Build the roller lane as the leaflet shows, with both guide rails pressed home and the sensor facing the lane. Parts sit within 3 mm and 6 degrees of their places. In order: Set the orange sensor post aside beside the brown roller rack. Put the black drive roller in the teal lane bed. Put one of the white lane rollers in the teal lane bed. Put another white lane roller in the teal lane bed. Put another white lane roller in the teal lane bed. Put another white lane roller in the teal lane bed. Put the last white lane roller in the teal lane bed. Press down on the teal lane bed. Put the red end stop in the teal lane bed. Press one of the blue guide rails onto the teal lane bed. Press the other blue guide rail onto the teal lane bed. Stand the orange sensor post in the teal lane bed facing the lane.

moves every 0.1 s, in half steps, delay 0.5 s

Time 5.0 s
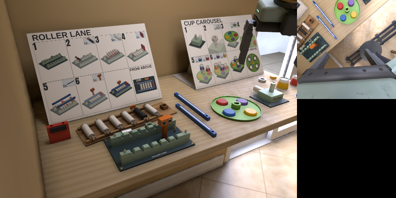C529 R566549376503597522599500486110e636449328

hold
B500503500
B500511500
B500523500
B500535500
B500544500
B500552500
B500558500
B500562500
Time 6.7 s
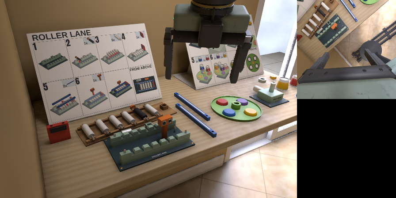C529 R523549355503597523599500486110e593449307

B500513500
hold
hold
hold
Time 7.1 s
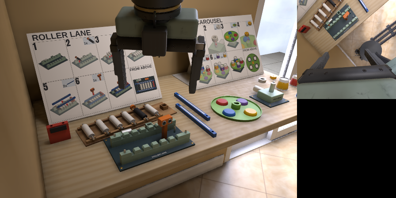C529 R500549343503597523599500486110e572449296

hold
hold
R506514522504492502460
R511530543510484501460
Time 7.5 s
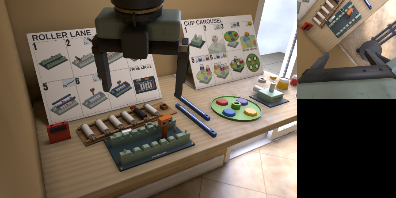C529 R496549341503597523599500486110e566449293

R516542559514478503460
R519550567516472503480
R521552571516472503500
R519554569516472505500
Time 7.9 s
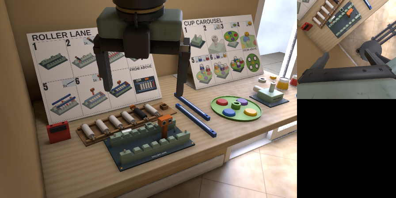C529 R496549342502597523599501487110e566449293

R519552569516470505500
R521552571518472505500
R521552571518472505500
R519552569518472505500
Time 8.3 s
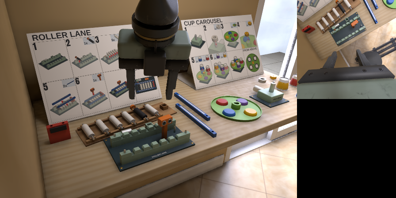C529 R500559355496594533600503505060e564450296

R519552567516472503500
R517550561514474503500e405544495
R516542555514478503500
R512534549514480503500
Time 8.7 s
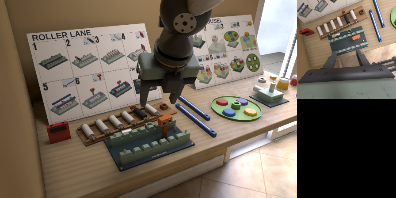C529 R504571371485589543596504527060e560452303

R506520532510488501500
R503506514504496502500
hold
R502500500500500500500
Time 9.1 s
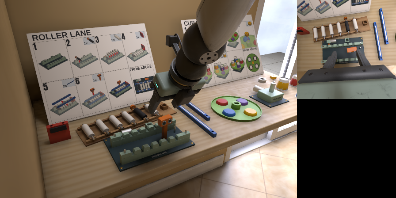C529 R508582384473584548589502546060e546459306

R500502500
R500520500
R500542500500502500500
R500546498
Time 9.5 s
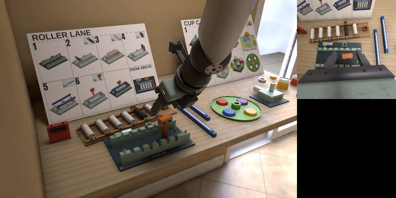C529 R509586390469581550585500553060e534467306

R500538498
R500524498
R500508500
hold
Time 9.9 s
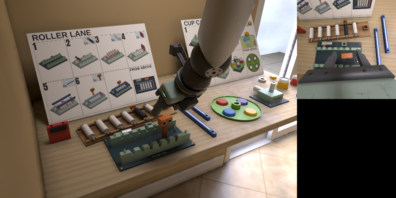C529 R510588390468581550585500553060e533468306

hold
R500502500500500498469
hold
R500500500
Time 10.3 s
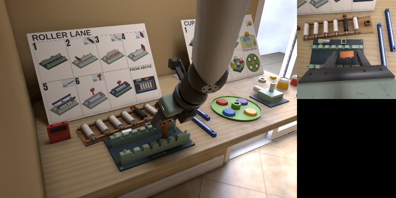C529 R510596390469581550585500552060e525475307

hold
hold
R500488500
R498474498
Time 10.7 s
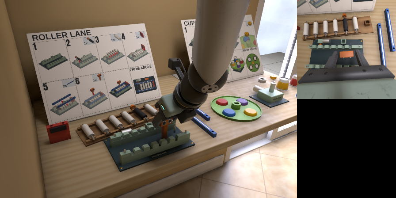C529 R510596390469581550585500552040e525475307

R479464491
R453462481
R428472471
R411486464
R405496461500500502500
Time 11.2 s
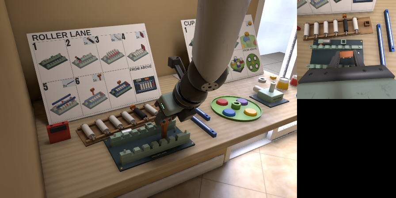C529 R510594390470581550585499552039e526474307

R405498461
R405498461
R407500461
R407504461500498500500
